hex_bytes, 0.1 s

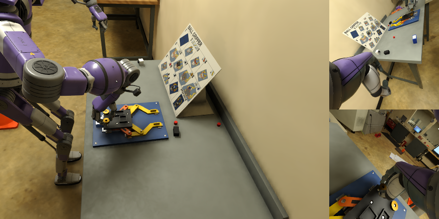R -169 665 591, 0 100 0, -85 0 -53, 17, tips 15 30 124, 23 62 125, 6 62 125, -10 42 56. L -324 618 1243, -1 100 -1, -83 -1 55, 17, tips 17 -25 107, 17 -69 108, 6 -44 74, -10 -40 66. Base. Camera 1575, 7 70 71, 100 -10 0

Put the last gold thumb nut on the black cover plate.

7FC7FE807800800800F8C800800800800800800800800800800800800800800800800800800D33800800800800800800800800800800800800800800800
